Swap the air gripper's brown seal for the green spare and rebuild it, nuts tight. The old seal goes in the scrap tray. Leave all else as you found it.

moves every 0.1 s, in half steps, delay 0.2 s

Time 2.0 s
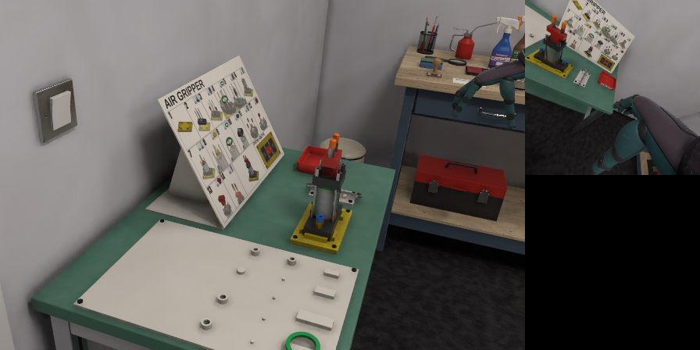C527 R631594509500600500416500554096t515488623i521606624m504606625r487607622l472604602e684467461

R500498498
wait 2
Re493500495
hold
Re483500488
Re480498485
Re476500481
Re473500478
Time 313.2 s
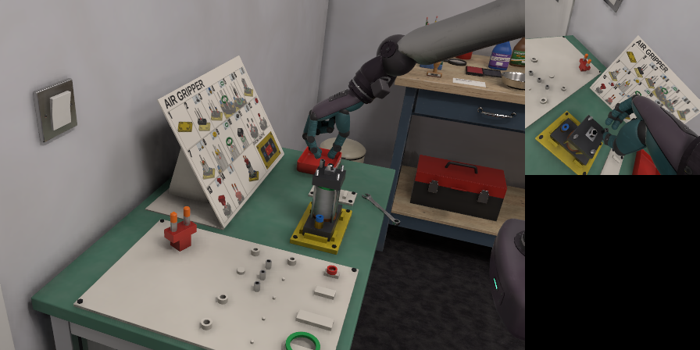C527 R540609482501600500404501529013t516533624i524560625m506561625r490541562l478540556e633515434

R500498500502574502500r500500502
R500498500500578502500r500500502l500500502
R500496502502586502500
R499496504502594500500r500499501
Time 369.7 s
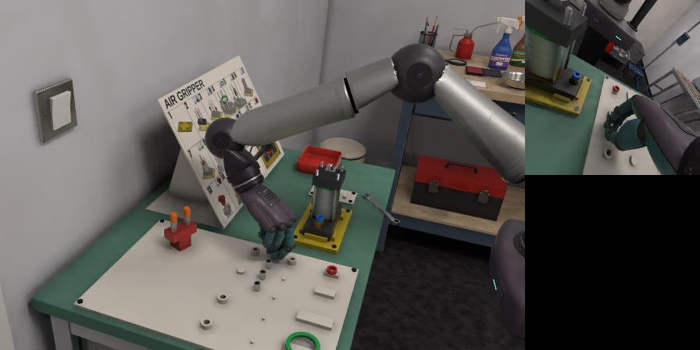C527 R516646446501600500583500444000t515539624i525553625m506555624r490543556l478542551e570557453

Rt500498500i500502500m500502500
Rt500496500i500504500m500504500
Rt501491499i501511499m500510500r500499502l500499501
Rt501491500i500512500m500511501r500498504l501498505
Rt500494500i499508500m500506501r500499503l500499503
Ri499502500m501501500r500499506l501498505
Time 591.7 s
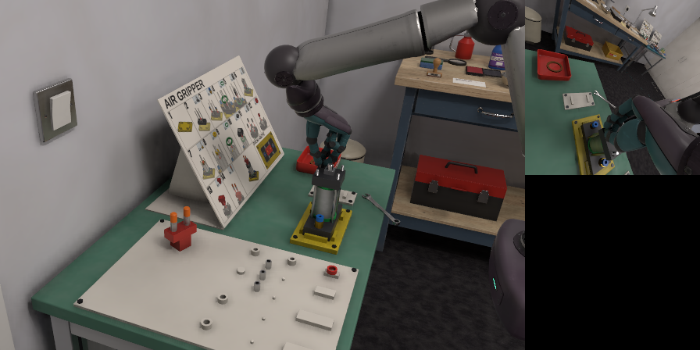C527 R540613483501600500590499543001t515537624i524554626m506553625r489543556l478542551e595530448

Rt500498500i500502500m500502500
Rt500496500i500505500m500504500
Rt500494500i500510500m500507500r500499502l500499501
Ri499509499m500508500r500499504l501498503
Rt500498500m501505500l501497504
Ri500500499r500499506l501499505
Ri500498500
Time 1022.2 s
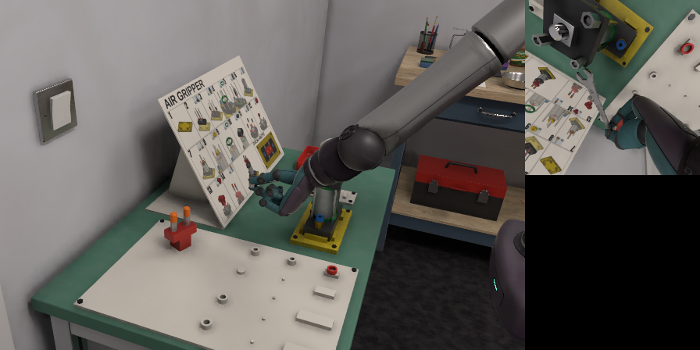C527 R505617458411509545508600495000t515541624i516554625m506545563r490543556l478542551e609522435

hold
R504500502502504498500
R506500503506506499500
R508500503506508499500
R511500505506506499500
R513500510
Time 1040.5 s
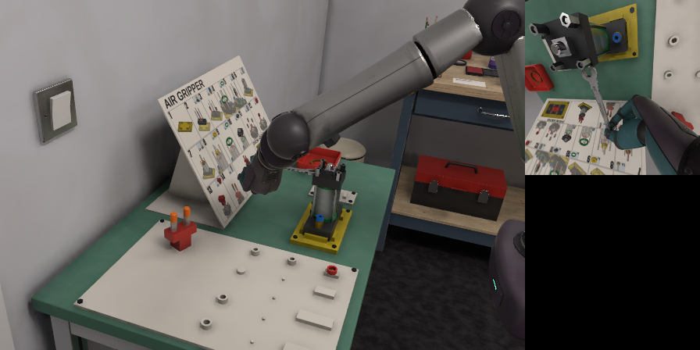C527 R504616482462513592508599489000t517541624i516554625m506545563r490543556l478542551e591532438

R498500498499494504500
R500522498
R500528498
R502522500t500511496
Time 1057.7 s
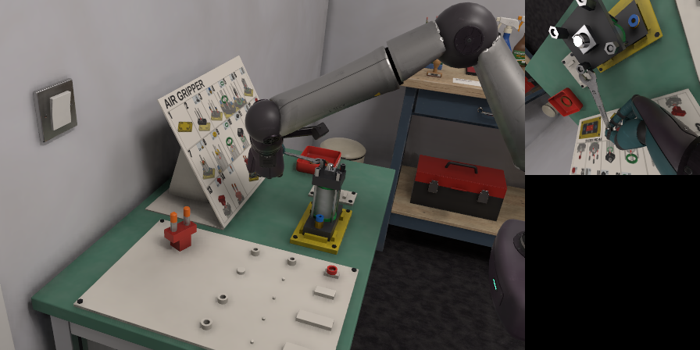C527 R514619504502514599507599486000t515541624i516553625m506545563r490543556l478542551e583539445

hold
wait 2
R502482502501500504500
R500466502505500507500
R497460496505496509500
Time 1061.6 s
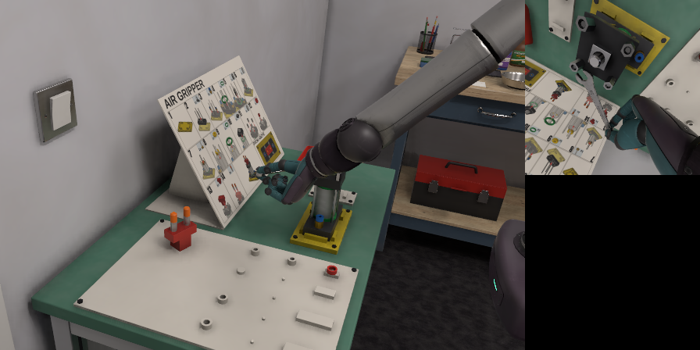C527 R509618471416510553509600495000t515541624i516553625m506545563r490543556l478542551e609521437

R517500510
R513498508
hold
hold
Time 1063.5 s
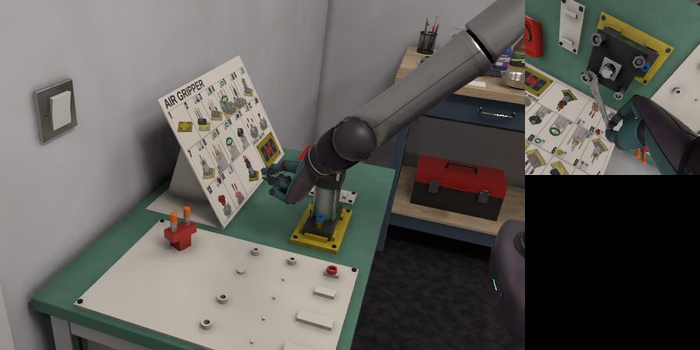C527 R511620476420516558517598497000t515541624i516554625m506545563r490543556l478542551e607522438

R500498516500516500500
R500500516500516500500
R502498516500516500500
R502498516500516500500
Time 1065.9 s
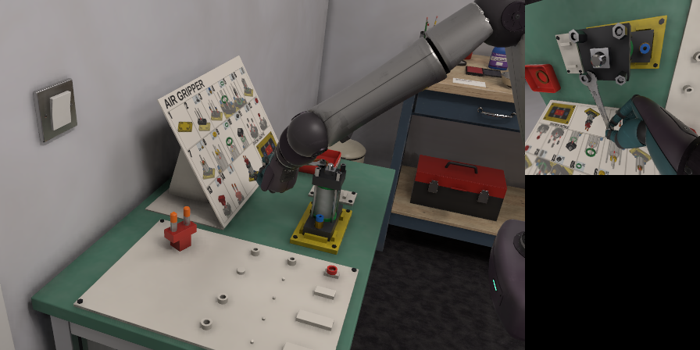C527 R511621490458516589514598489000t514541624i516554625m506545563r490543556l478542551e595529440

R508498519502516500500
R510498519502516500500
R510498517500516500500
R510498517500518500500
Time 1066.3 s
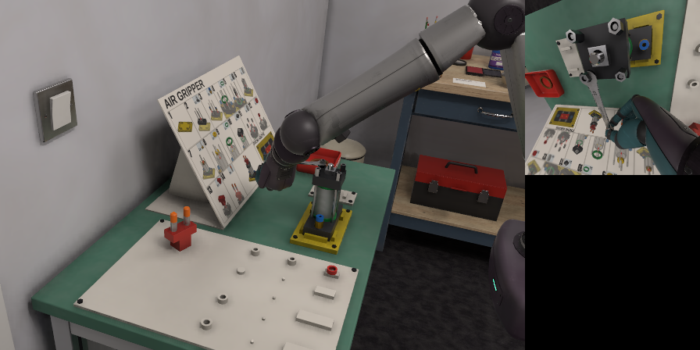C527 R512621492465516592513598488000t514541624i516554625m506545563r490543556l478542551e592531440

R510498517500518500500
R510498519500516500500
R510498517500516500500
R512498520500516500500
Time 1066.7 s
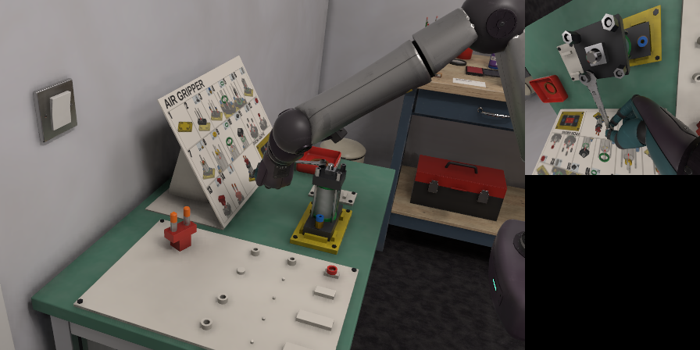C527 R513621494473516595512598486000t514541624i516554625m506545563r490543556l478542551e591532441

R512498518500516500500
R512498518500516500500
R512498518502516500500
R512498518502516500500
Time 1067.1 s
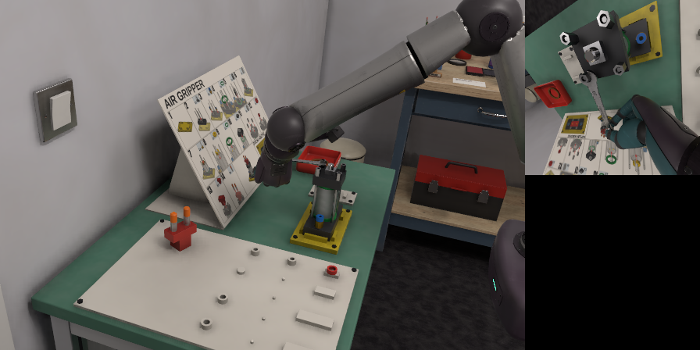C527 R514621497481517597511598485000t514541624i516554625m506545563r490543556l478542551e589534442

R512498516500516500500
R512498516500516500500t504511496
R514498516500518500500
R514498518500516500500
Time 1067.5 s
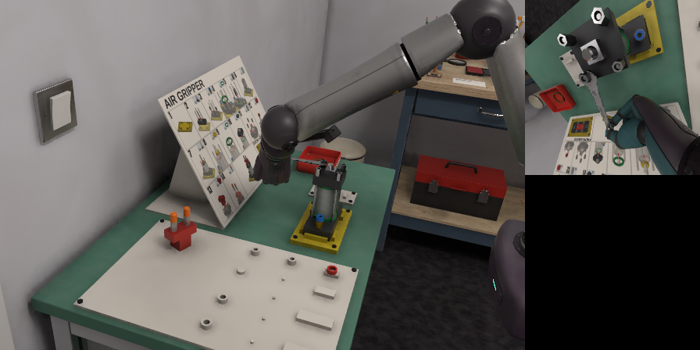C527 R515621499489516598510598485000t514541624i516554625m506545563r490543556l478542551e587535442

R514498516500516500500
R514498516500516500500
R514500516500516500500
R514498516502516500500e486512498
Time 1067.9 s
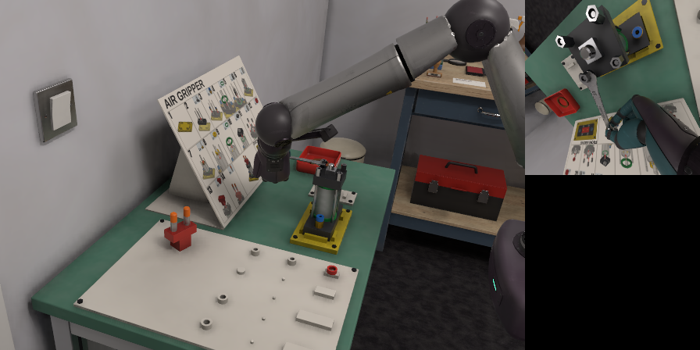C527 R517621501497517599508598484000t514541624i516554625m506545563r490543556l478542551e586537443

R516498516502518500500e486512498
R514498516500516500500e488510500
R512498514500514500500
R513500512500510500500
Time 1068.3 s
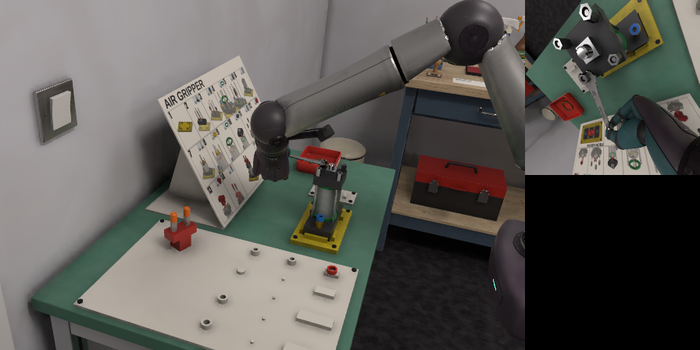C527 R519621503506516599507598483000t514541624i516554625m506545563r490543556l478542551e584538443

hold
R509498507
hold
hold
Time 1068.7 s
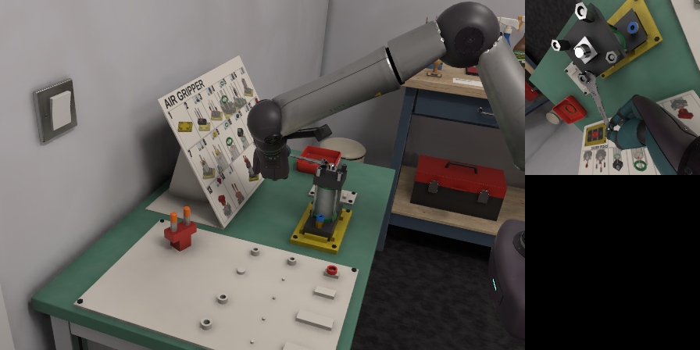C527 R520621504510516598506598483000t514541624i516554625m506545563r490543556l478542551e583539443

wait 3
R502498498502496500500
R497498494502488500500
R493498489502484500500
R494498487500482500500
R495498489500486500500
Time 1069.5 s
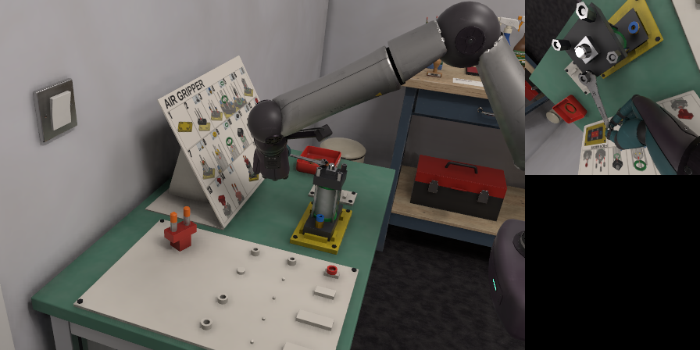C527 R519621503507516599507598484000t515541624i516554625m506545563r490543556l478542551e584538443

hold
hold
hold
hold
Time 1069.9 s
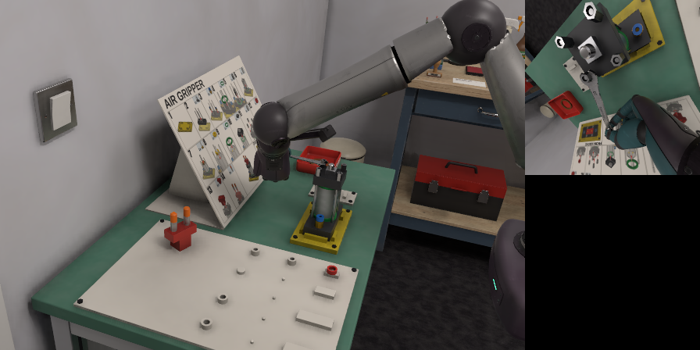C527 R518621502500516599508598484000t515541624i516554625m506545563r490543556l478542551e585537442

hold
R496496499502500502500
R490492503501498504500
R483490506501498504500
R483488508501498506500
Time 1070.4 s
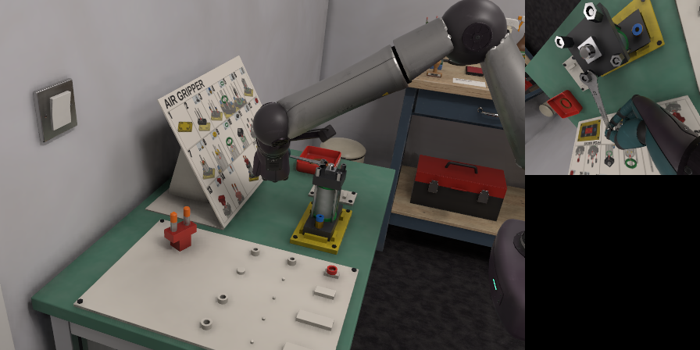C527 R517620502499515599508599485000t515541624i516554625m506545563r490543556l478542551e584537442

R487490508501500504500
hold
hold
hold
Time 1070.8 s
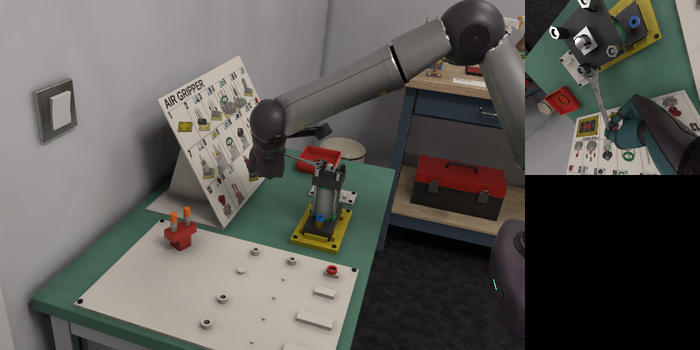C527 R514619503498514599505599486000t516541624i516554625m506545563r490543556l478542551e584538442

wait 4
R500482502501500504500
R498468504503498508500
R496462498505494509500
R493466489503486508500
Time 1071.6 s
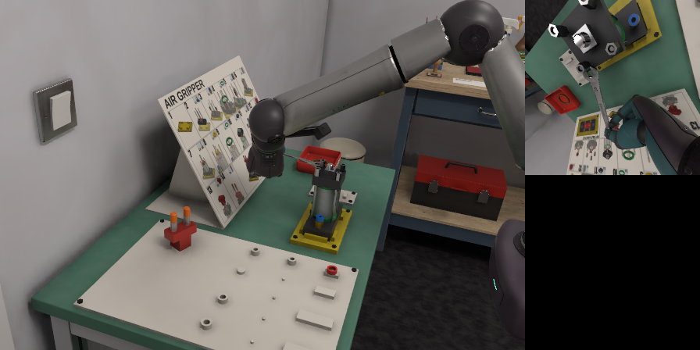C527 R514618503498514599504599486000t517541624i516554625m506545563r490543556l478542551e585537442

R489476476501474506500t500511496
R486486466501464504500
R485490458502456502500
R486494454500454500500
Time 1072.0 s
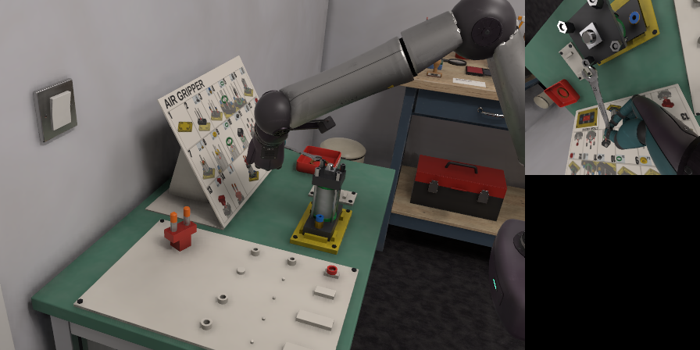C527 R512613501489512599501599488000t516541624i516554625m506545563r490543556l478542551e589533441

R488496450500452500500
R492498451500450500500
R494498449500450500500
R499498447500450500500
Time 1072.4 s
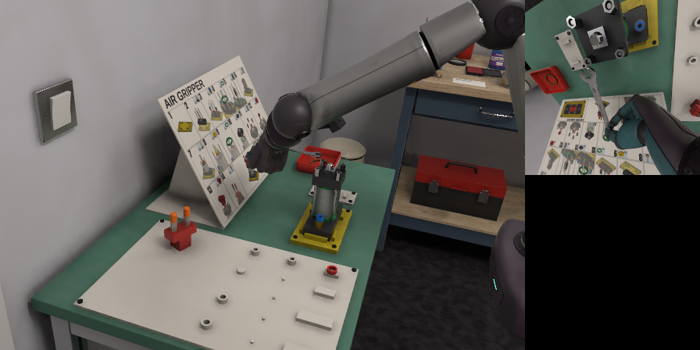C527 R508612493465511593503599489000t516541624i516554625m506545563r490543556l478542551e596528439

R501500446500450500500
R505500446500450500500
R509500449500450500500
R511500449498450500500
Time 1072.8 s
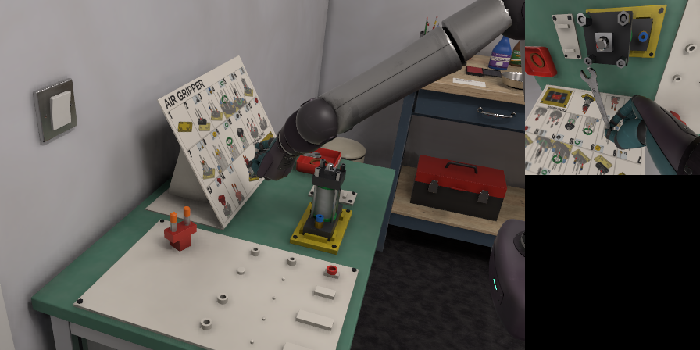C527 R506612484441511580506599491000t516541624i516554625m506545563r490543556l478542551e603524438

R514502451498450498500
R516502454500452498500
R518504458500458500500
R517510464500466500500
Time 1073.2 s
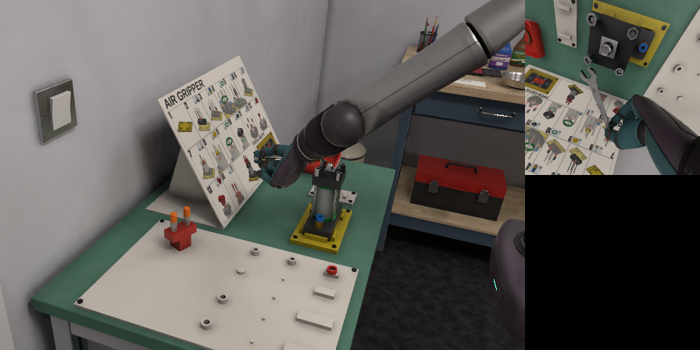C527 R507612476421511561509599493000t516541624i516554625m506545563r490543556l478542551e610521437

R513522475500478500500
R508532487
R505528495
hold
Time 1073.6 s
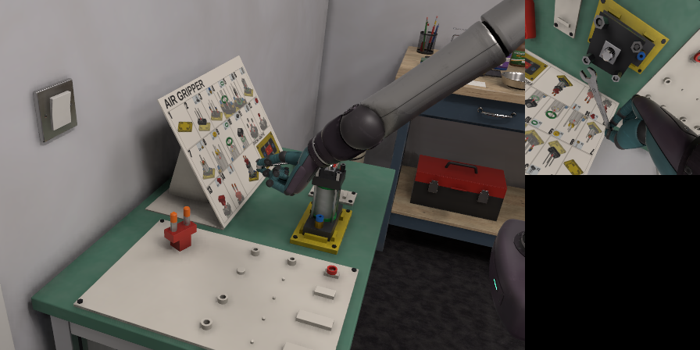C527 R508614469412511546510599495000t516541624i516554625m506545563r490543556l478542551e612520437

hold
hold
hold
hold
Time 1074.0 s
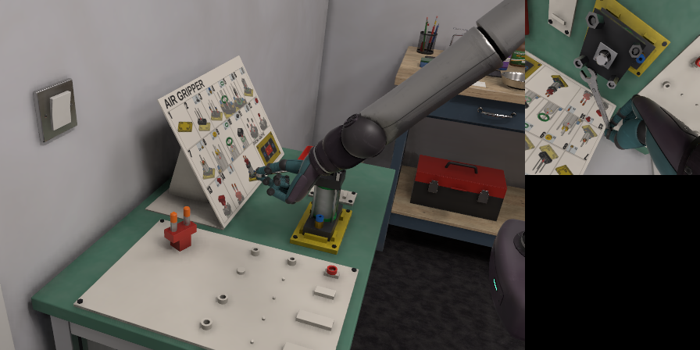C527 R509617469411511545510599495000t516541624i516554625m506545563r490543556l478542551e611521437

hold
R502500502504502499500t499511496i502487494
R504502502508506497500
R506502503511508495500
R509502505511508495500
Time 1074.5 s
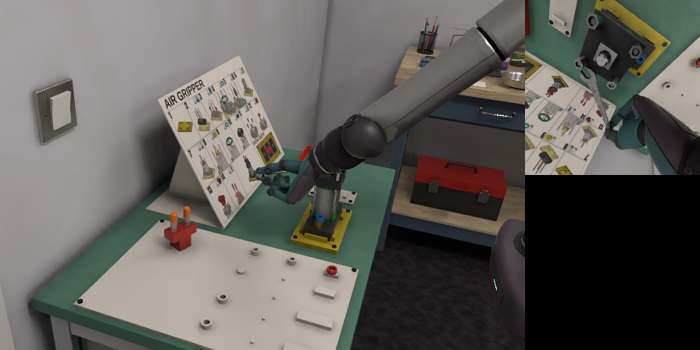C527 R509618469412511546511599496000t515541624i516553625m506545563r490543556l478542551e610521436

R513500508
R517500510
R519498512
R519498512
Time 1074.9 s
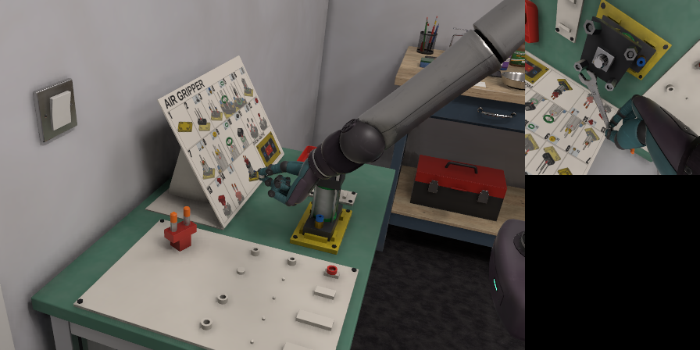C527 R510618470414511549513599501000t515541624i516553625m506545563r490543556l478542551e610521436

hold
hold
hold
hold
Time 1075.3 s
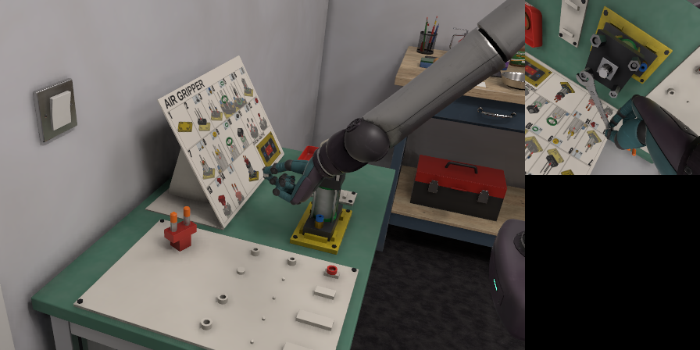C527 R512618471414511549513599501000t515541624i516553625m506545563r490543556l478542551e611521436

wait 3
R496498498
R489498493
R483498488
R482498486
R487496490496500503500
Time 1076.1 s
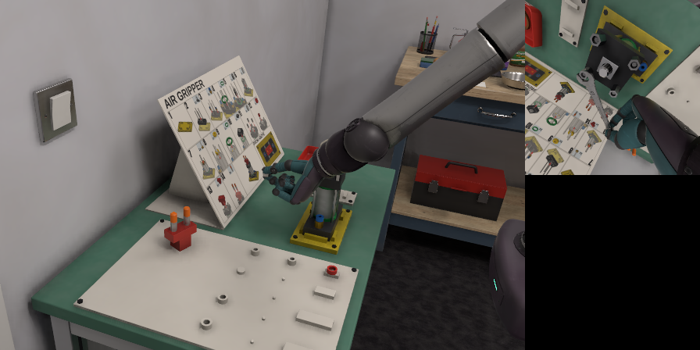C527 R511618471414511549513599501000t515541624i516553625m506545563r490543556l478542551e610521436

R493496495491500507500
R498496500489502509500
R502496502489502507500
hold
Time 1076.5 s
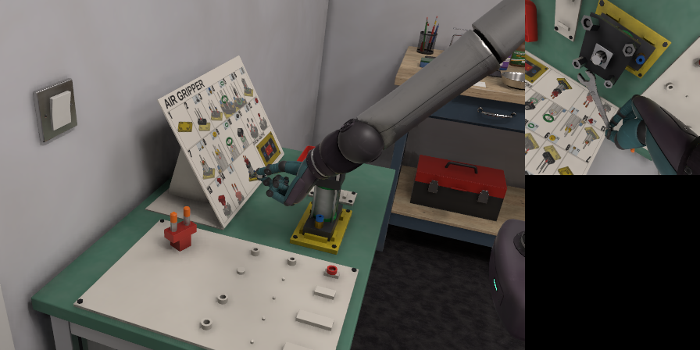C527 R508618469414510549511599498000t515541624i516553625m506545563r490543556l478542551e609521436

hold
R502498500498500502500
hold
hold
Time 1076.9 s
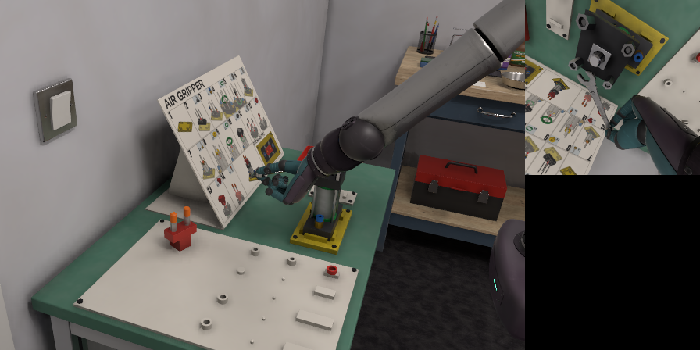C527 R509617469414510550509599494000t515541624i516553625m506545563r490543556l478542551e610521436

hold
hold
R508500503500498500500
R512500504500496500500
R517500508
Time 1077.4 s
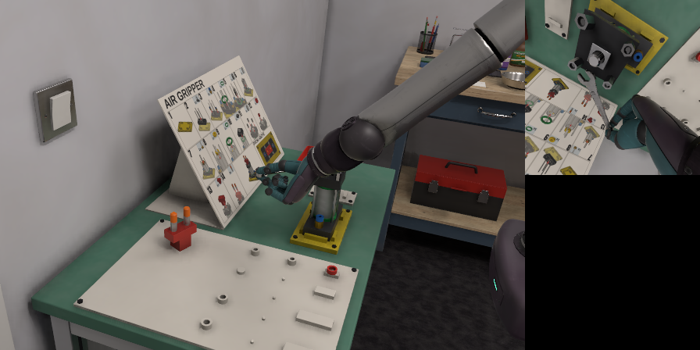C527 R508617469414510549508599494000t515541624i516553625m506545563r490543556l478542551e610521436

R519500510
R519500512500498500500
R519500512
hold
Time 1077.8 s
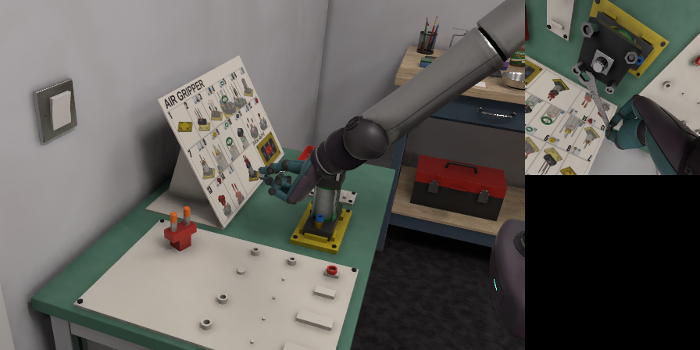C527 R511618470413510548508599494000t515541624i516553625m506545563r490543556l478542551e612520436

R509498505
hold
Rt501511496i502488495
hold
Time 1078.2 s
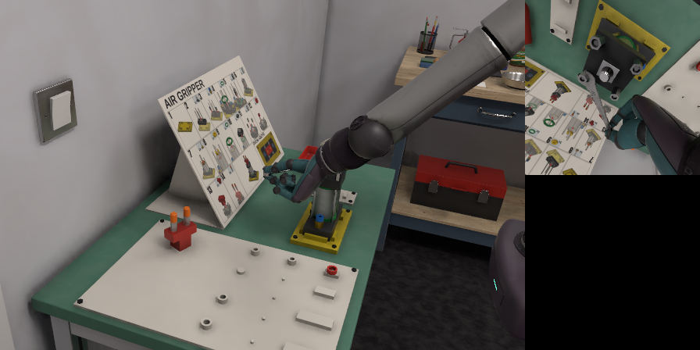C527 R512618471413510547508599494000t515541624i516553625m506545563r490543556l478542551e613520437

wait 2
R502502502502502500500
R502506502504502497500
R501510504507504495500
R499510506507506493500e481506490
R499510508507506491500e479508487
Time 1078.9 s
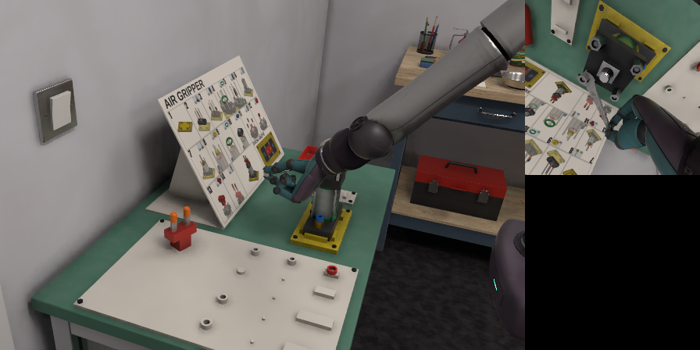C527 R512618472413510548509599495000t515541624i516553625m506545563r490543556l478542551e612520436

R499510508505508491500
R501506508505510495500
R501502508502510496500
R499500510500510500500
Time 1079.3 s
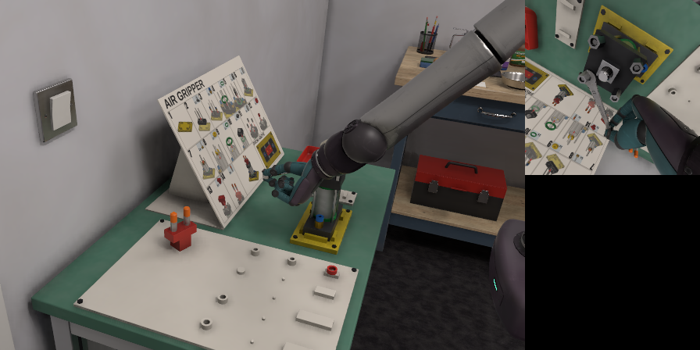C527 R512620473415513552514599498000t515541624i516554625m506545563r490543556l478542551e609522435

R499498510500510500500
R499498510500510500500
R498498512500512500500
R498498512500512500500
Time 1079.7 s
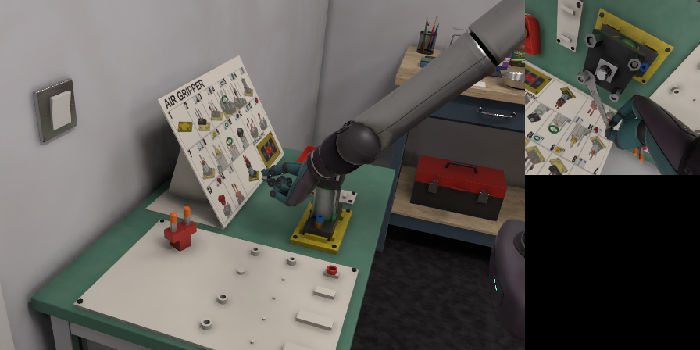C527 R511620474418513556514599498000t515541624i516554625m506545563r490543556l478542551e607522435

R498498514500512500500
R498498514500512500500
R498500516500510500500
R498498516500510500500
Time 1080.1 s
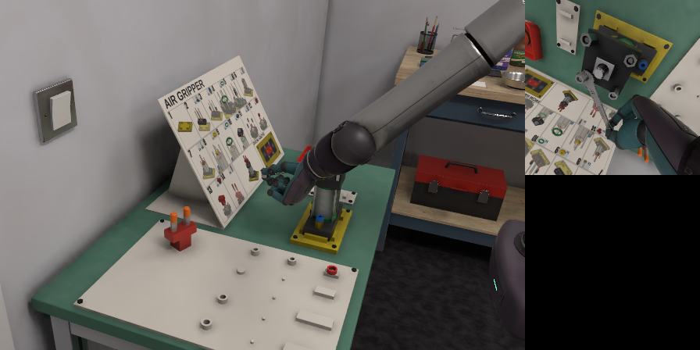C527 R511620475422513561514599497000t515542624i516554625m506545563r490543556l478542551e606523435

R498498516500510500500
R498498516500512500500
R500498516500512500500
R500498516500512500500
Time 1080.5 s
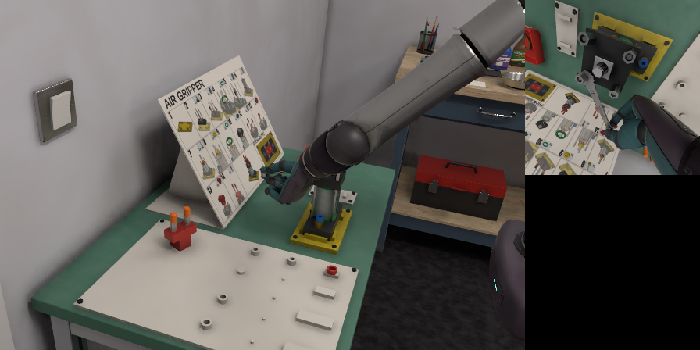C527 R511620477426513565514599496000t515542624i516554625m506545563r490543556l478542551e604524435

R500498516500512500500
R500498516500512500500
R500498516500512500500
R500498518502512502500
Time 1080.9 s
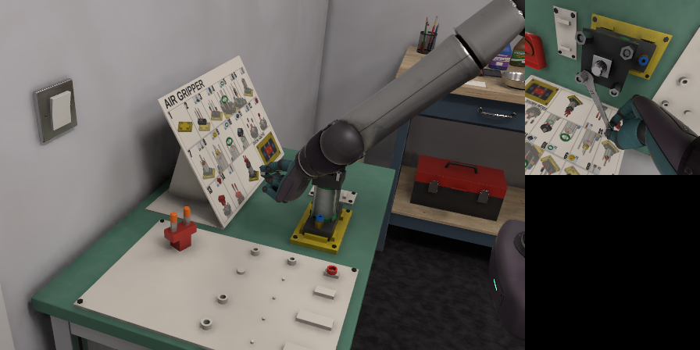C527 R510621479430513570514599495000t515542624i516554625m506545563r490543556l478542551e602524435

R500498518502510502500
R500498518502510500500
R500498516500512500500
R500498516500512500500
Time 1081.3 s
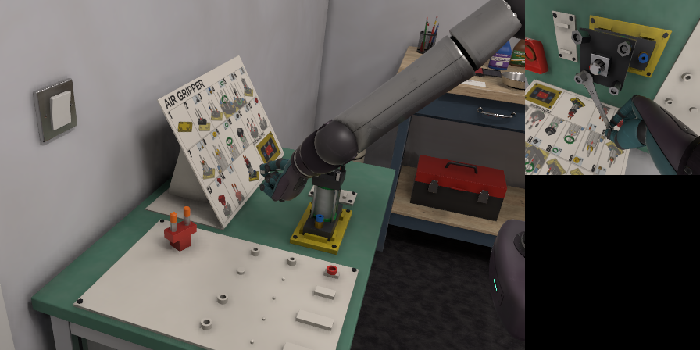C527 R510621480434513574513599495000t515542624i516554625m506545563r490543556l478542551e601525435

R502498518500512500500
R502498518500512500500
R502498518500512500500
R502498518500512500500
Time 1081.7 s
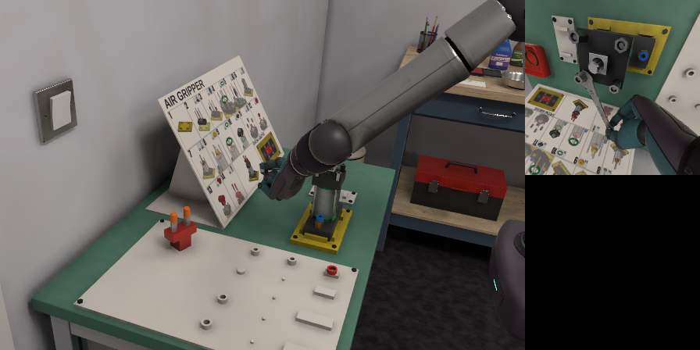C527 R510621482438513578513599494000t515542624i516554625m506545563r490543556l478542551e599526436

R502498518500512500500
R502498518500512500500
R502498518502510500500
R504498519502510500500
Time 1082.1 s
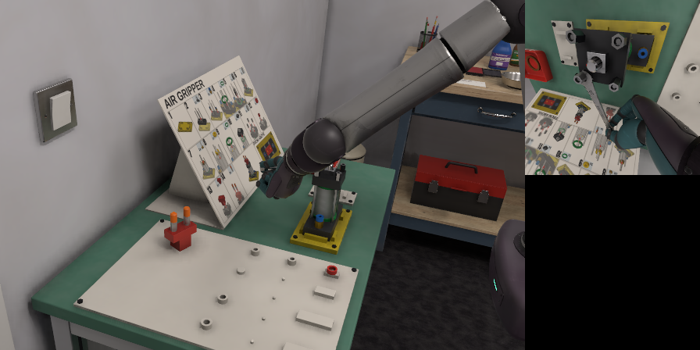C527 R510621484443513581513599493000t515542624i516554625m506545563r490543556l478542551e598527436

R504498519500512500500
R503498521500512500500t502511496
R502498500500498500500
hold
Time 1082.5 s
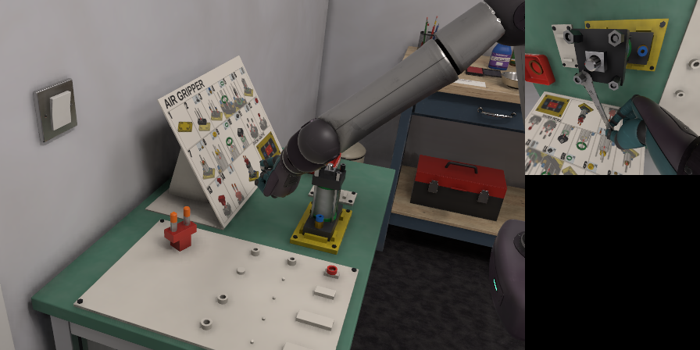C527 R510621485448513584512599492000t514542624i516554625m506545563r490543556l478542551e596528436

hold
hold
hold
hold
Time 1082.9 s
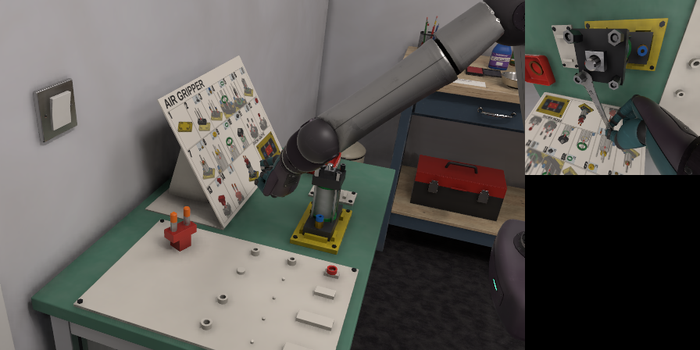C527 R510621485447513584512599492000t515542624i516554625m506545563r490543556l478542551e597528436

R503498506500502500500t502507498i502491497m500501499
R505498511500504500500
R504498515500506500500
R506498517500508500500t502508497i502489496
Rt502510497i502488496
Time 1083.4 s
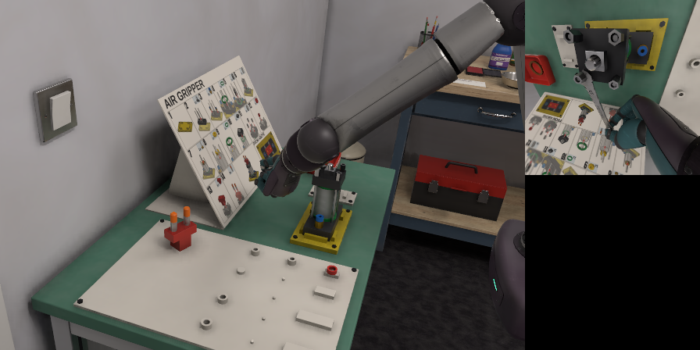C527 R510621485448513584512599492000t515541624i517554625m506546562r490543556l478542551e596528436

Rt502511496i502487495
hold
hold
hold
hold
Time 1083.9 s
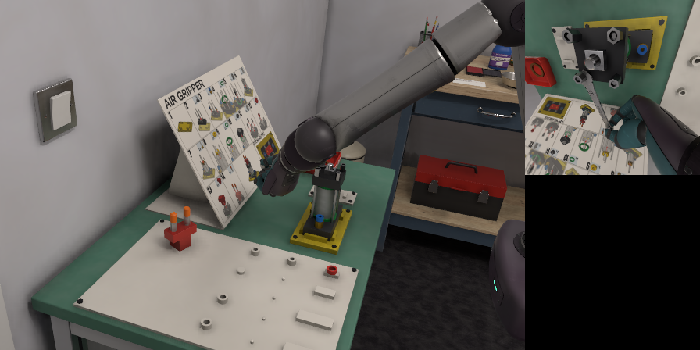C527 R510620486449513585512599492000t515542624i517554625m506546562r490543556l478542551e596528436

hold
R506498513500504500500
R506498515502506500500
R507498521502512500500
R507498523502516500500
R509498527500518500500
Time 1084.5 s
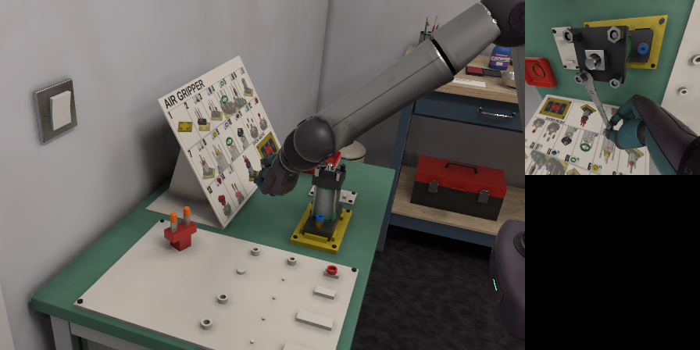C527 R510620487451513586512599492000t515542624i517554625m506546562r490543556l478542551e595528436

R508498529500520500500
R510498530500522500500
R510498530500522500500
R512498530502522500500
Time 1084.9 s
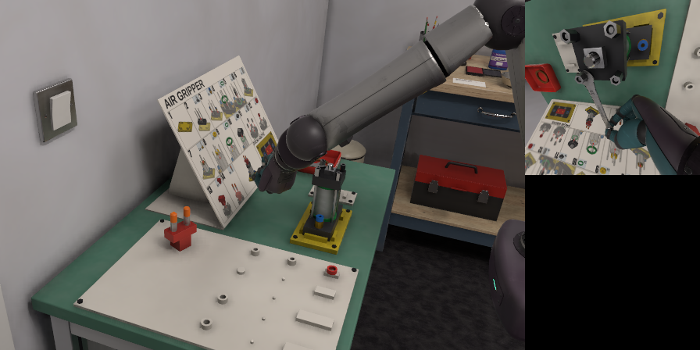C527 R511620490460513591511599491000t515542624i517554625m506546562r490543556l478542551e593530437

R512496530502520500500
R513498526502516500500
R511498522500512500500
hold
